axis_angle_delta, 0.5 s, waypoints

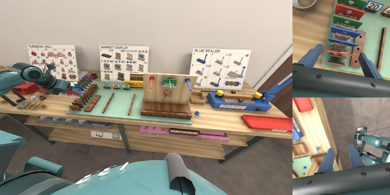R 366 -342 333, -1 0 -100, -99 -14 1, 35. L 433 552 130, 49 7 -87, 14 -99 0, 88. Base. Head 14 42. Camera 111 20 486, 72 18 -67, 24 -97 0

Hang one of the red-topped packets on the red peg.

right position: 0.0 0.0 0.0
left position: 0.3 0.0 -0.8; rotation: 0.11 -0.94 -0.32 0.1; gripper: 6.2
head: 0.2 0.1
